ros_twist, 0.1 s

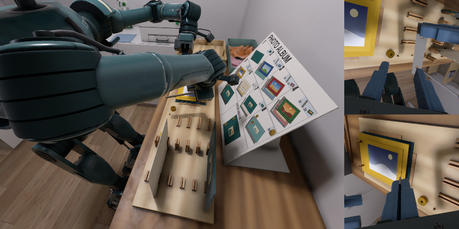R 468 82 968, -11 59 -80, 31 -74 -60, 2. L 406 151 1005, 0 -59 -81, 0 -81 59, 39. Base. Camera 476 -388 1316, -15 69 -71, 98 20 -2

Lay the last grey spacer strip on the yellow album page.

right_twist: {linear: {x: -0.027, y: 0.002, z: 0.050}, angular: {x: 0.29, y: 0.27, z: -0.61}}
right_gripper: {position: 0.001}
left_twist: {linear: {x: -0.009, y: -0.086, z: 0.009}, angular: {x: -0.31, y: -0.02, z: -0.05}}
left_gripper: {position: 0.036}
cmd_vel: {linear: {x: 0.000, y: 0.000}, angular: {z: 0.00}}
